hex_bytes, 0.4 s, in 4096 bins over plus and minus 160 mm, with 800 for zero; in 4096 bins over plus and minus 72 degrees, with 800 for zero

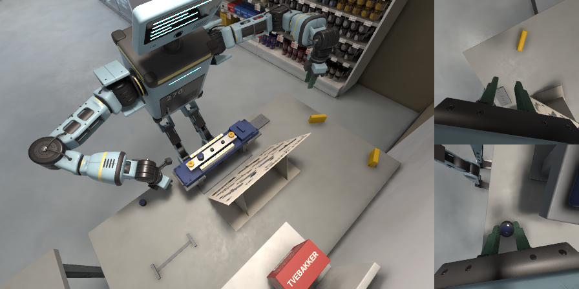R -297 855 363, 8 99 15, 88 1 -47, 28. L 391 640 764, 1 100 1, 4 1 -100, 36. Base. Camera 887, -6 83 56, 100 7 0

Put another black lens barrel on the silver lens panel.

7E97343218107BB58CFE3800800800800800800AD5800800800
